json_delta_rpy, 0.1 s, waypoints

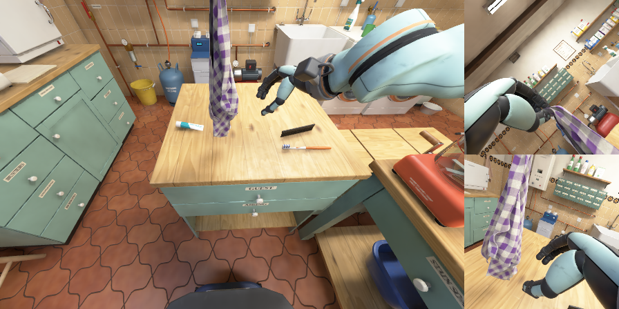R 529 -94 1055, 17 50 -85, 98 2 20, 39, tips 13 14 105, 18 65 105, 4 67 105. L 597 16 1241, 70 -14 -70, -69 14 -71, 0, tips 12 -40 102, 19 -49 105, 4 -50 104. Base. Head -3 34. Camera 219 -5 1244, 64 -4 -76, -5 -100 1

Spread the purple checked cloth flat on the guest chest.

{"right": {"position": {"x": -3.1, "y": 11.9, "z": 2.3}, "rotation": {"roll": 7.1, "pitch": 1.9, "yaw": -3.4}, "grip": 0.43, "thumb": {"thumb_x": 0.0, "thumb_y": 3.0, "thumb_z": 0.0}, "index": {"index_x": 0.0, "index_y": -2.6, "index_z": 0.0}, "middle": {"middle_x": 0.0, "middle_y": -1.9, "middle_z": 0.0}}, "left": {"position": {"x": 0.2, "y": -1.0, "z": -0.2}, "rotation": {"roll": -0.1, "pitch": -0.1, "yaw": 0.5}, "grip": 0.01, "thumb": {"thumb_x": 3.3, "thumb_y": -13.8, "thumb_z": -7.0}, "index": {"index_x": -1.8, "index_y": 14.0, "index_z": -6.0}, "middle": {"middle_x": 0.2, "middle_y": 5.9, "middle_z": -2.4}}, "base": {"forward": 0.8, "left": 0.3, "turn_left": 0.0}, "head": {"pan": 0.0, "tilt": 0.1}}
